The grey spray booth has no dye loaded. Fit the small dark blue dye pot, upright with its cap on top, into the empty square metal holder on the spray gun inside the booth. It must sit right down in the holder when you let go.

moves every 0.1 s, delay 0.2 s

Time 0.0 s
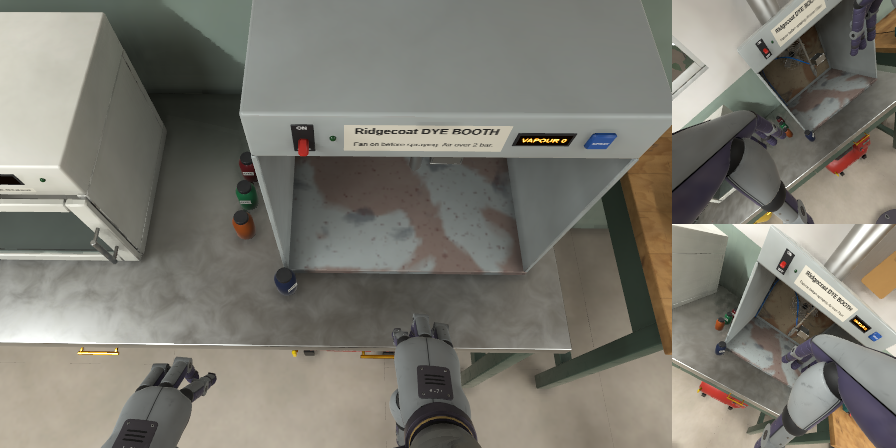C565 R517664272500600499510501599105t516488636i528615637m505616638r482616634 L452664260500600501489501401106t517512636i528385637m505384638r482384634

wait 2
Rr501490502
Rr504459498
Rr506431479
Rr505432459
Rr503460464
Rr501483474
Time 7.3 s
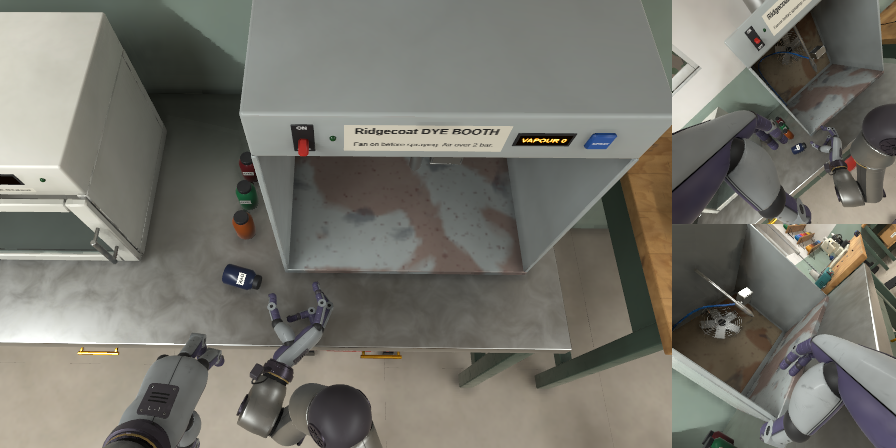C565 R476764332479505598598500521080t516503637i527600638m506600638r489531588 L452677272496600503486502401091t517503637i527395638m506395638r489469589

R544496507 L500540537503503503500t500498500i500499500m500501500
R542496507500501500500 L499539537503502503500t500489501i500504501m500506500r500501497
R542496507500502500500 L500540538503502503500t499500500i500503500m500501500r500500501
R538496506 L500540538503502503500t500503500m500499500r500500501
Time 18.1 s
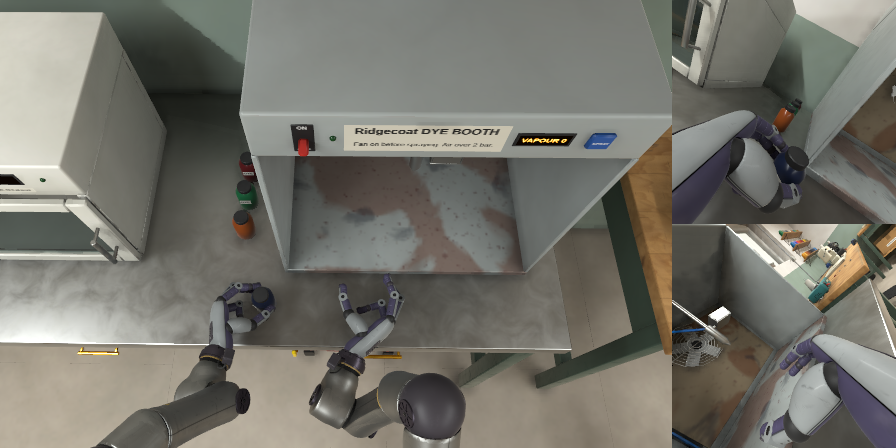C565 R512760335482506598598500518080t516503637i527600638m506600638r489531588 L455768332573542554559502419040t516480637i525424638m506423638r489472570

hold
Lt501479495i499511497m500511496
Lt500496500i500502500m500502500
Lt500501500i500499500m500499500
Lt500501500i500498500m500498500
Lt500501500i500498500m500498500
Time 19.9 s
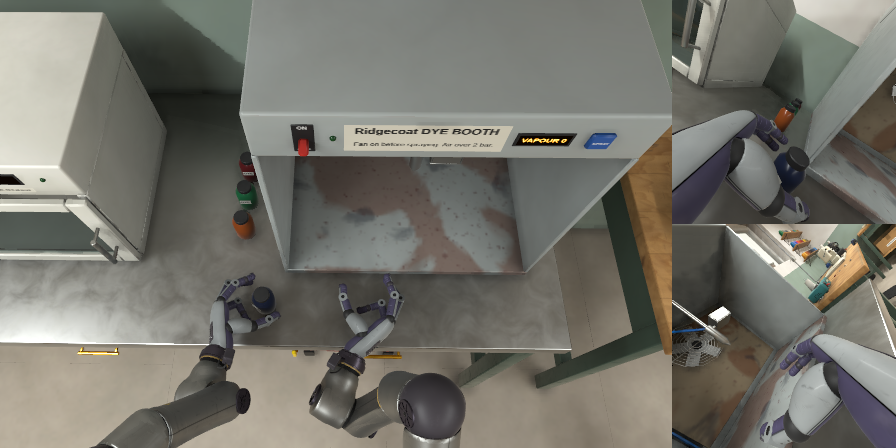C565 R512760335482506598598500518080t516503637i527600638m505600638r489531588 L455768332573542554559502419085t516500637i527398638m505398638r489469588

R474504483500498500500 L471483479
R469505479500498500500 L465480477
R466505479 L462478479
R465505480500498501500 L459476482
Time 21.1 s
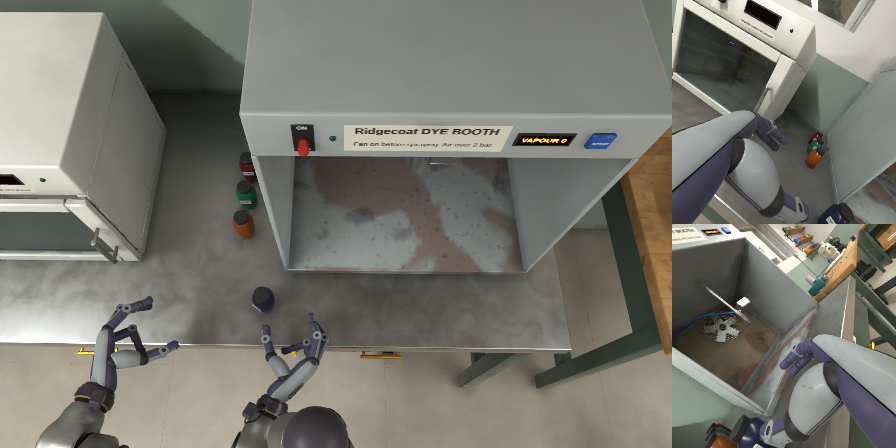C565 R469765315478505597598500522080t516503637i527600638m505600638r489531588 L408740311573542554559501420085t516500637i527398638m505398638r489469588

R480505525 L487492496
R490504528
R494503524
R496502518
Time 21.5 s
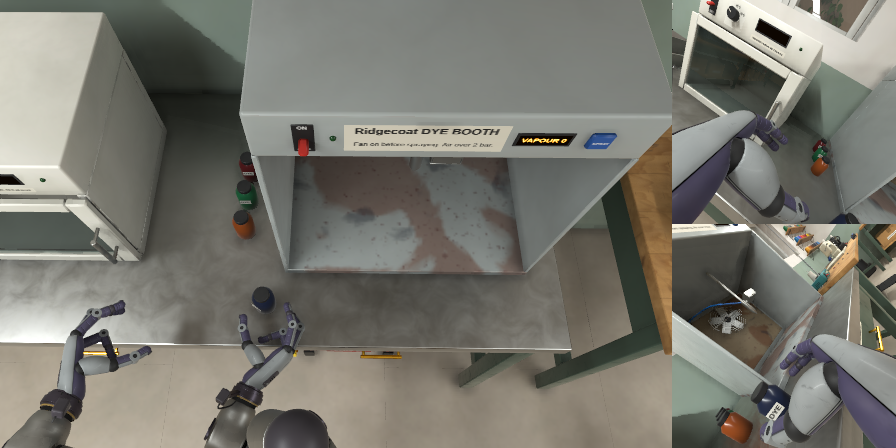C565 R458767324479505598598500522080t516503637i527600638m505600638r489531588 L399735308573542554559501419085t516500637i527398638m505398638r489469588

hold
R501500502
hold
hold
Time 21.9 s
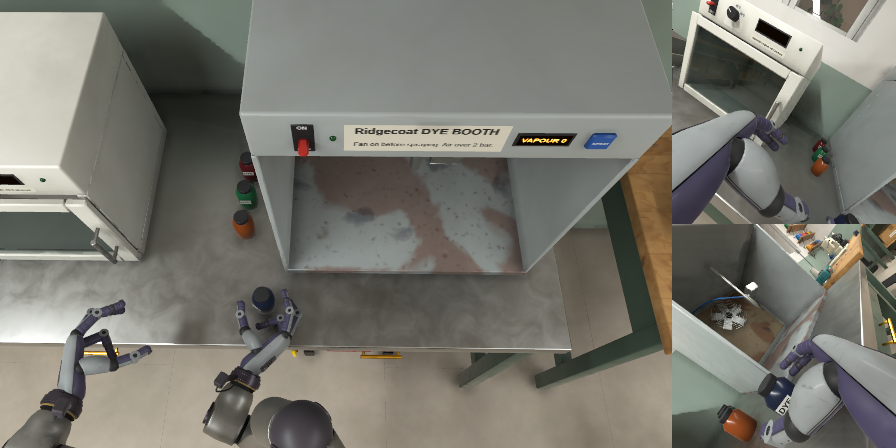C565 R457768330478505597598500522080t516503637i527600638m506600638r489531588 L399735308573542554559501420085t516500637i527398638m505398638r489469588

Rt500505500i499494500m500496500
Rt500510500i499488500m500490500
Rt500512500i499487500m500488500
Rt500511500i499487500m500488500
Rt500510500i499488500m500488500
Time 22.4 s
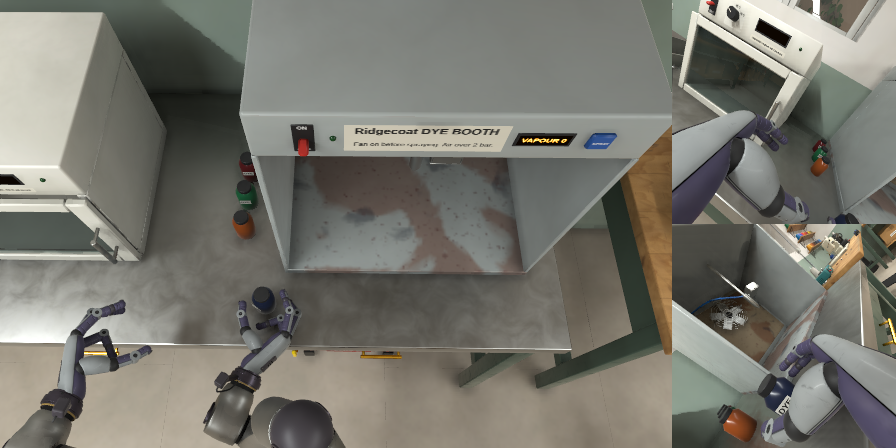C565 R457768330478505597598500522070t516508637i526594638m505596638r489531588 L400735308573542554559501420085t516500637i527398638m506398638r489469588

Rt500509500i499488500m500488500
Rt500509500i500501500m500495500
Rt500502499i500499499
Rt501515497i499492498m500493497r500499497
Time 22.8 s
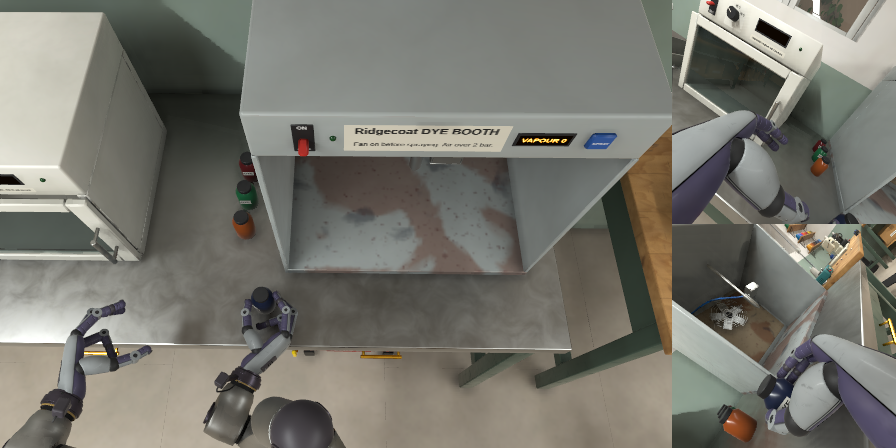C565 R457768330478505597598500522044t516519637i525579638m506580638r489531588 L400735308573542554559501420085t516500637i527398638m505398638r489469588

Rt502527493i499483496m500485494r500498495
R500495500t503534491i498481496m500482493
R500482500r500499495
R502468501t503535489i498481495m500481493r500499495 L500500499
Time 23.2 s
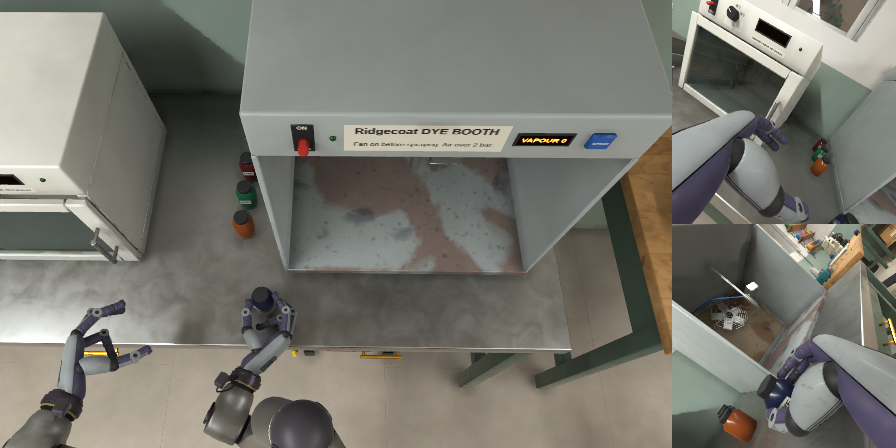C565 R457768330478505597598500522041t516521637i525579637m506579638r489530585 L400735308573542554559501420085t516500637i527398638m506398638r489469588

R509458502r500499495
R518457505r500499495
R529462509r500499495
R539470512501501500500r500499495
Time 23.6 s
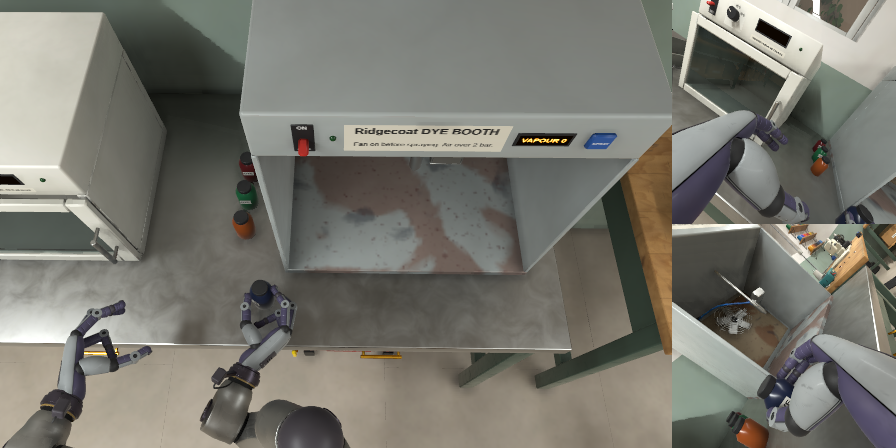C565 R459755330478505597598500522040t516522637i525578638m505578638r489528579 L400735308573542554559501420085t516500637i527398638m506398638r489469588

R545474513r500500495
R547477514500501500500
R547478514500501500500
R546478514
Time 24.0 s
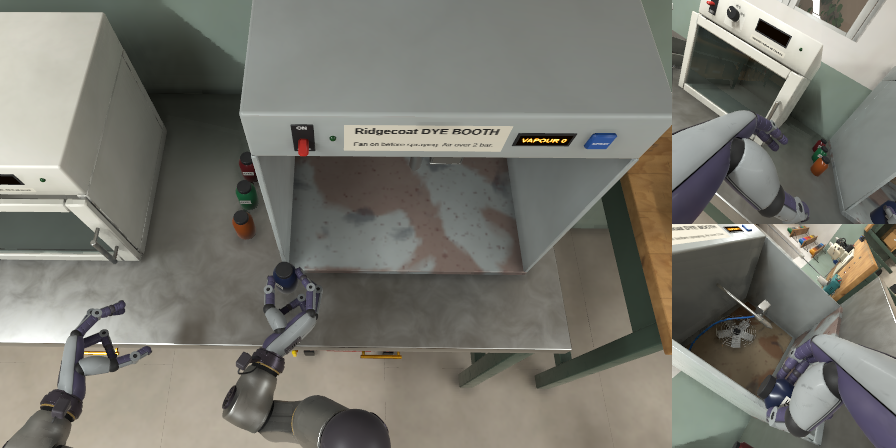C565 R474741335479505598598500521040t516522637i525578638m505578638r489527573 L399735308573542554559501420085t516500637i527398638m505398638r489469588

R547478514500501500500
R546479513
R547478514500501500500
R546478513
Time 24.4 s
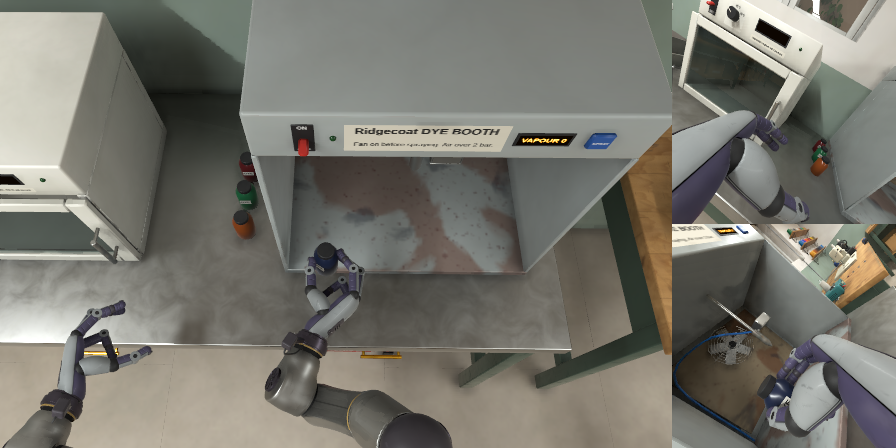C565 R495731341480505598598500520040t516522637i525578638m506578638r489527571 L400735308573542554559501419085t516500637i527398638m505398638r489469588

R546479513501501500500
R546478513
R547478514500501500500
R546478513
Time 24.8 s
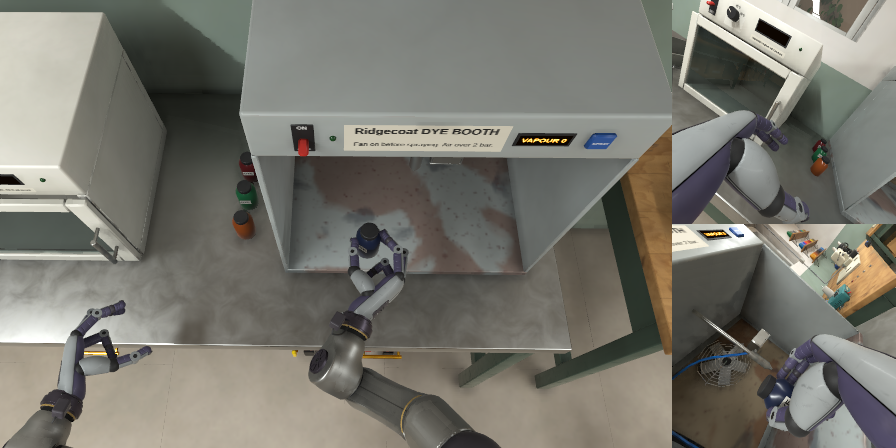C565 R516722346481505598598500519040t516522637i525578638m505578638r489527571 L400735308573542554559501419085t516500637i527398638m506398638r489469588

R543480512500501499500
R538482511
R532485510500501500500
R524489507
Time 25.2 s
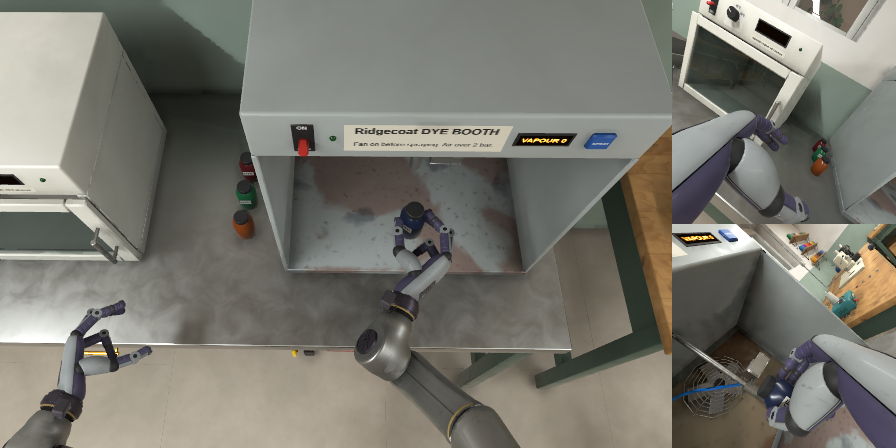C565 R536712352482505598598500518040t516522637i525578638m506578638r489527571 L400735308573542554559501420085t516500637i527398638m506398638r489469588

R511494502
R503498500
hold
hold
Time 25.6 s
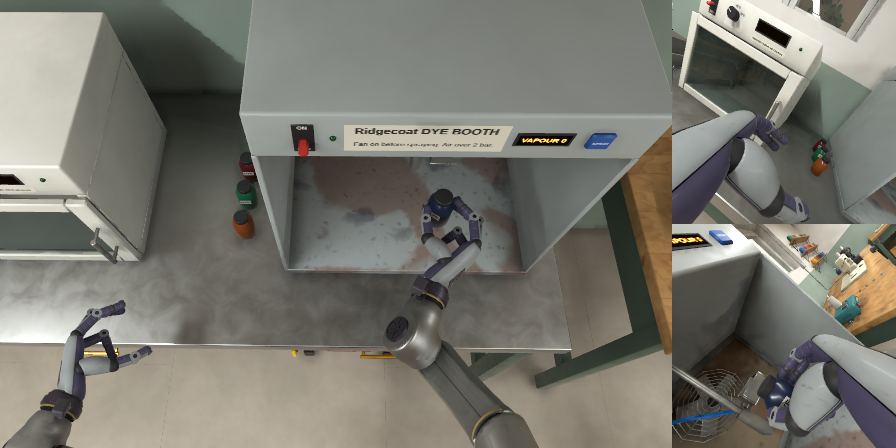C565 R546708355482505598598500518040t516522637i525578638m505578638r489527571 L400735308573542554559501420085t516500637i527398638m505398638r489469588

R500486504500498500500
R502472508500495500500
R503463510500493500500
R504461511500492500500
